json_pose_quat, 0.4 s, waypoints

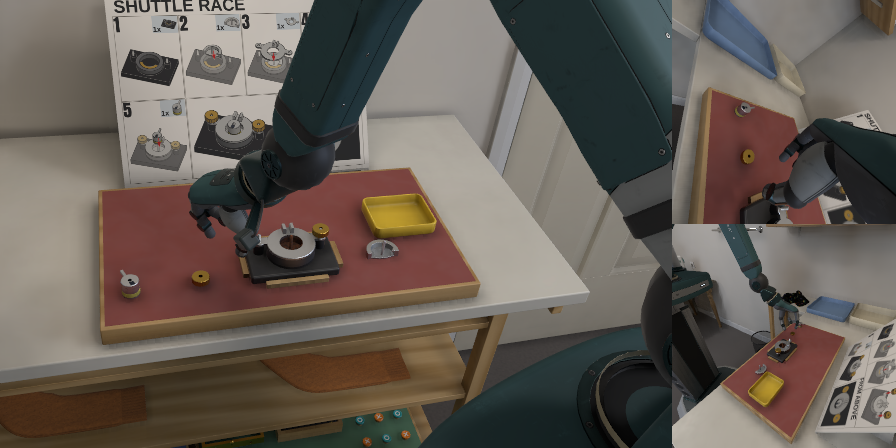R 599 100 97, 14 -17 -98, 90 42 5, 23, tips 15 20 125, 15 73 126, 6 43 74. Base. Camera -46 398 689, 63 -47 -62, -53 -84 9
{"arm": {"position": [0.599, 0.100, 0.097], "rotation": [0.105, 0.535, 0.837, -0.036], "gripper": 0.023, "thumb": [0.015, 0.020, 0.125], "index": [0.015, 0.073, 0.126], "middle": [0.006, 0.043, 0.074]}, "base": [0.000, 0.000, 0.000]}

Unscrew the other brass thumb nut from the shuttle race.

{"arm": {"position": [0.595, 0.041, 0.103], "rotation": [0.017, 0.704, 0.709, 0.037], "gripper": 0.024, "thumb": [0.015, 0.021, 0.125], "index": [0.015, 0.072, 0.126]}}
